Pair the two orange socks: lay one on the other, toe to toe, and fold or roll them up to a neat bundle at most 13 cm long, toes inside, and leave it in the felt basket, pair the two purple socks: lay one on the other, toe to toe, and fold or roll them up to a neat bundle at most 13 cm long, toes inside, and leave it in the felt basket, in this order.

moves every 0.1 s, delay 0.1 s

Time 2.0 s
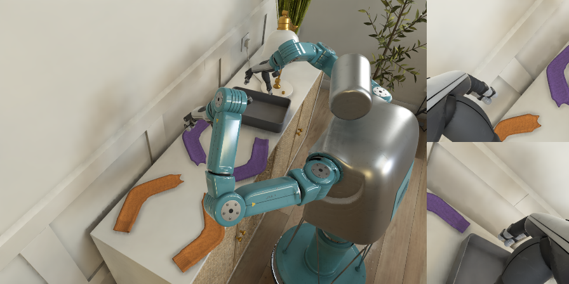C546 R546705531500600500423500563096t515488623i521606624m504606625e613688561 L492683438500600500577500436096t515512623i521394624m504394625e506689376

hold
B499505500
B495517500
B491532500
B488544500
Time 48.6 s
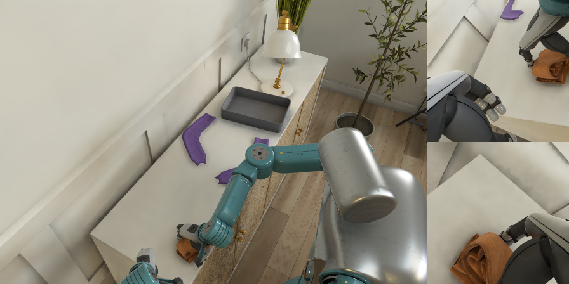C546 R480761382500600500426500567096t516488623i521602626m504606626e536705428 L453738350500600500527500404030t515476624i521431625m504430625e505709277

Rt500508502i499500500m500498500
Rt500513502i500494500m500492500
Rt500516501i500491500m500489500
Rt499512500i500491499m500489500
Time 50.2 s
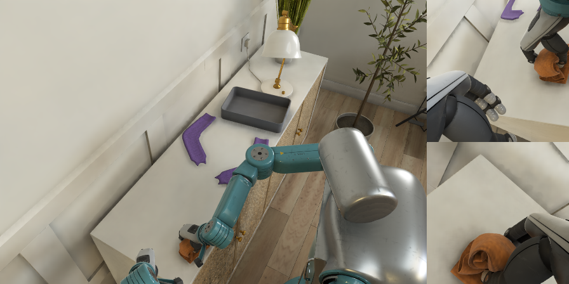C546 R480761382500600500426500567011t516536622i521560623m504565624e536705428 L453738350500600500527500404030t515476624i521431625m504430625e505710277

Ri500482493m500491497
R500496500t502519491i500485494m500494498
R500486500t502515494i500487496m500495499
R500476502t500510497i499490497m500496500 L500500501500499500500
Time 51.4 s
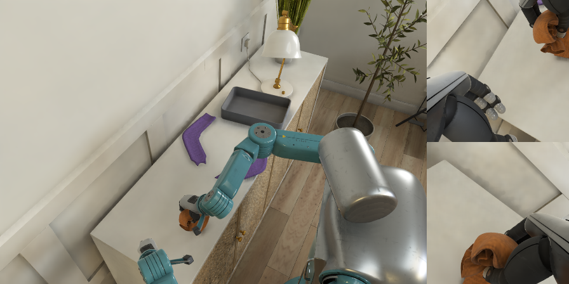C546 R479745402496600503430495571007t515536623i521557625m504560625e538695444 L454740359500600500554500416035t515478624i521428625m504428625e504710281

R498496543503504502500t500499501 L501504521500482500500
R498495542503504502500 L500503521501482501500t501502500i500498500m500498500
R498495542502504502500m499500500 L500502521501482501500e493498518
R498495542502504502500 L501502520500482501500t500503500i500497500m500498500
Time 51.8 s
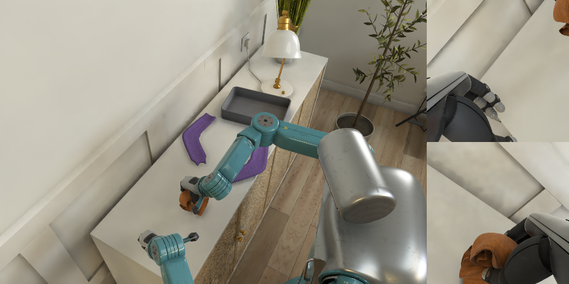C546 R478743421494600507435490575010t515535624i521558625m505560625e542694457 L454741368500600501574501433039t515480624i521426625m504426625e501711287

R498495543503504502500 L501503520500481500500t500502500i500498500
R498496543503503501500 L501503521500481500500t500503500i500498500m500498500
R497496542502504502500 L500503520500482501500
R498496539502504502500 L501503519500484501500i500499500m500498500
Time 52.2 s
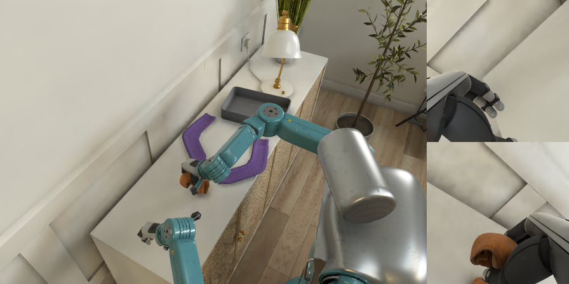C546 R478741436492599511439486578010t515534624i521558625m504560625e548693467 L454742376499600501588501453043t515482624i521424625m504424625e498711297

R499496531502503501500 L501503515500487500500i500499500
R499497522502502501500 L500502510500491500500
L500501505500495500500
hold
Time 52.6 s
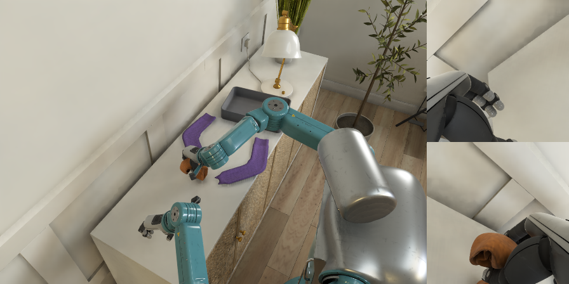C546 R477739452490599514443483580010t515534624i521558625m504560625e552692473 L455743383499600500596502474047t515484624i521422625m504422625e497711307

R500500500
hold
hold
hold
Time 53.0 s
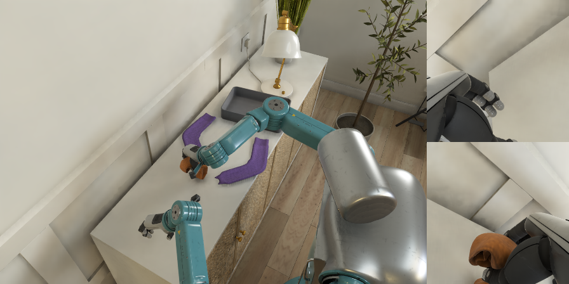C546 R477739453490598514443482580010t515534624i521558625m504560625e553692473 L455743384499600500597501475047t515484624i521422625m504422625e497711307

hold
hold
hold
hold
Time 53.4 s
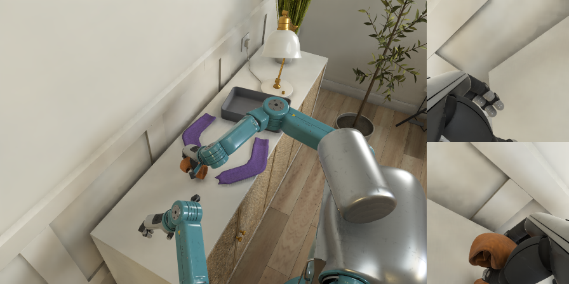C546 R477739453490598514443482580010t515534624i521558625m504560625e553692473 L455743384499600500597502475047t515484624i521422625m504422625e497711307

hold
B501499499
B501498497
B501497496
B502495494
B502493492
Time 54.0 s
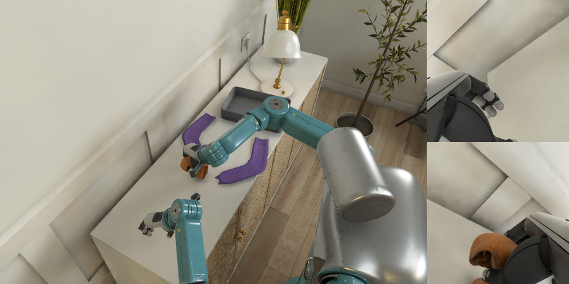C546 R478739455490598515443482581010t515534624i521558625m504560625e553692474 L455743385499600500597501475047t515484624i521422625m504422625e496711309

B503492491
B503492490
B503492490
B503491489
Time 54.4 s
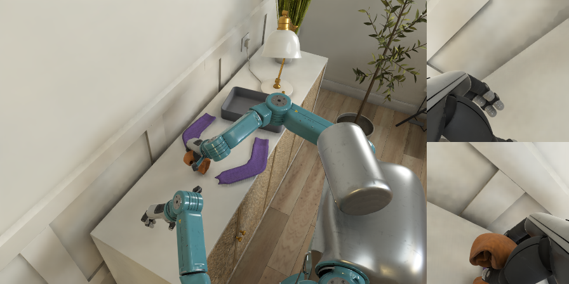C546 R480739462490598515446482582010t515534624i521558625m504560625e556692480 L456743393499600500596501472047t515484624i521422625m504422625e495711316

B504490488
B504490488
B503491489
B503492490
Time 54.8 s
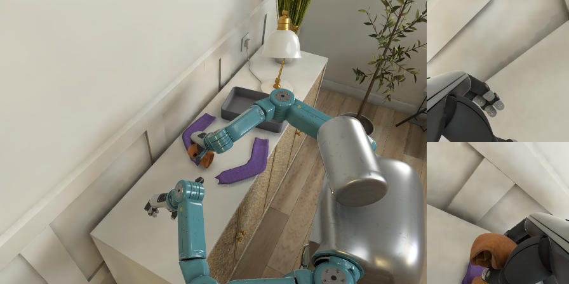C546 R484739472491598515449482584010t515534624i521558625m504560625e561692486 L457743404499600500595501468047t515484624i521422625m504422625e493711325

B503493491
L499500500 B502493492
B502494493
B502495494
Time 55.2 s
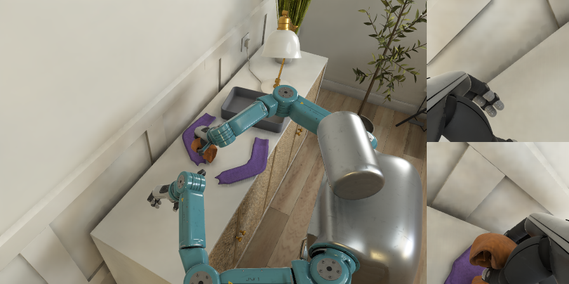C546 R487739479491598515451482585010t515534624i521558625m504560625e564692491 L458743412499600500594501466047t515484624i521422625m504422625e493711332

B501497496
hold
B500499499
B501499498
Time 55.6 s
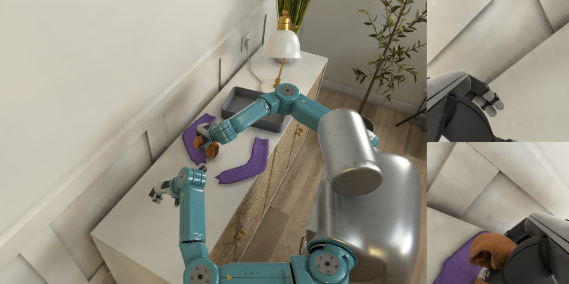C546 R489739482492598515452482586010t515534624i521558625m504560625e566692493 L459743415499600500594501465047t515484624i521422625m504422625e492711335

B501497496
B502495495
B502494493
B503493491
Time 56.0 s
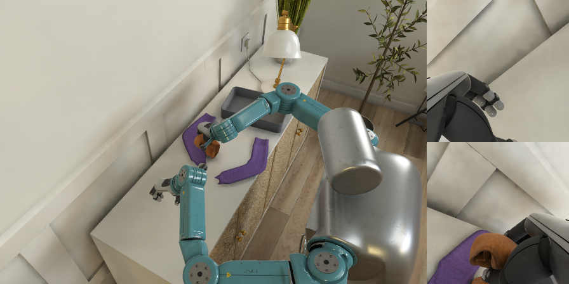C546 R490739484492598516453482587010t515534624i521558625m504560625e567692495 L459743418499600501593501464047t515484624i521422625m504422625e492711337

B503492490
B503491490
B503491489
B503491489
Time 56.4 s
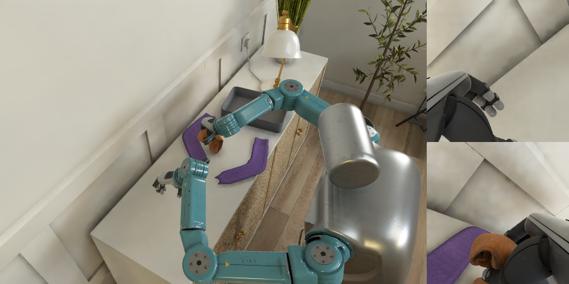C546 R494739492492598516456482588010t515534624i521558625m504560625e571692500 L461743426499600501592501461047t515484624i521422625m504422625e491711345

B504491489
B504491489
B503491489
B502492490
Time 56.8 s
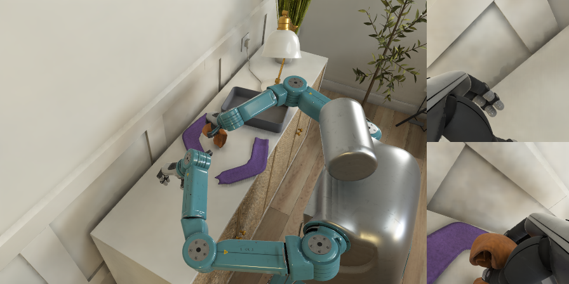C546 R498739500493598516459482589010t515534624i521558625m504560625e576692506 L463743436499600501591501458047t515484624i521422625m504422625e491711353

B502493492
B502495493
B502496495
B501497496
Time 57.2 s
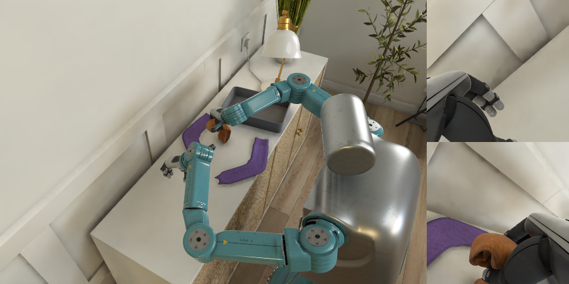C546 R502739507493598516461482590010t515534624i521558625m504560625e580692510 L465743443499600501589501455047t515484624i521422625m504422625e491711360

hold
hold
B501498498
B502496496
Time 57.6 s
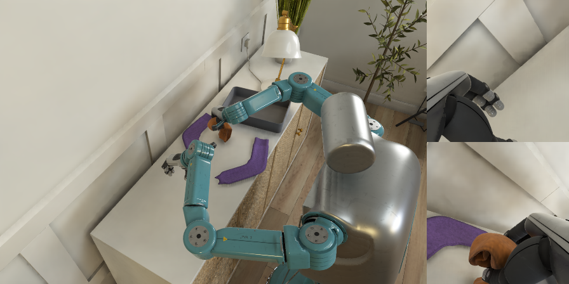C546 R503739508493598516462482591010t515534624i521558625m504560625e581692511 L466743445499600501589502455047t515484624i521422625m504422625e491711362

B502495494
B502494493
B503493491
B503492490
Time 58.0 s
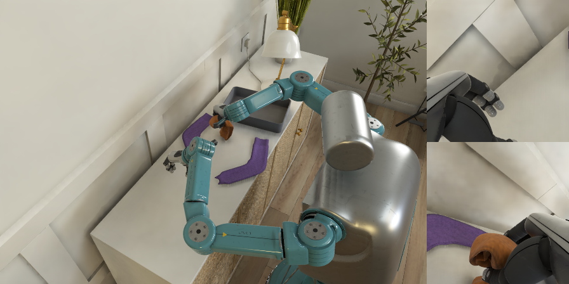C546 R505739512494598516463482591010t515534624i521558625m504560625e584692514 L467743450499600501588501453047t515484624i521422625m504422625e491711366

B503491489
B503491489
B503491489
L500500500 B504491489
